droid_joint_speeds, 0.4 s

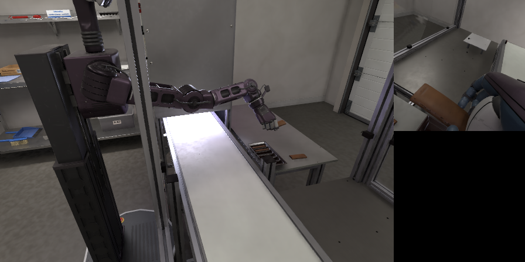R joints 65 -11 -2 31 -38 -80 107, 706 -136 156, 40 10 -91, 6 -99 -8, 17, tips 14 16 90, 15 54 92, 5 37 57, -8 35 51, -18 33 46. Torso joints 712. Camera 215 -877 601, 19 86 -47, 97 -23 -3

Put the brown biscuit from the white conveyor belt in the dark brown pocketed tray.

[0.02, 0.00, 0.02, -0.02, -0.01, 0.01, 0.00, 0.82, 0.000, 0.000, 0.000, 0.000, 0.000, 0.000, 0.000, 0.000, 0.000, 0.000, 0.000, 0.000, 0.000, 0.000, 0.000, -0.085]
